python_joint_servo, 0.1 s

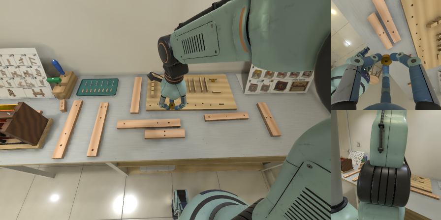R joints -29 11 111 -4 53 86, 371 200 271, 0 0 -100, 57 -82 0, 21, tips 0 -19 146, 17 9 146, -16 9 147. Torso joints 302. Base. Camera 40 213 742, 54 3 -84, 5 -100 0
arm.servo_j([-0.501, 0.185, 1.943, -0.063, 0.928, 1.505])
arm.gripper.move(0.021)
arm.move_thumb(0.000, -0.019, 0.146)
arm.move_index(0.017, 0.009, 0.146)
arm.move_middle(-0.016, 0.009, 0.147)
torso.move(0.302)
base.move(0.000, 0.000, 0.000)

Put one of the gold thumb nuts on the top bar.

arm.servo_j([-0.503, 0.184, 1.943, -0.064, 0.929, 1.508])
arm.gripper.move(0.006)
arm.move_thumb(0.000, -0.014, 0.144)
arm.move_index(0.011, 0.006, 0.143)
arm.move_middle(-0.009, 0.005, 0.144)
base.move(-0.001, 0.008, 0.000)
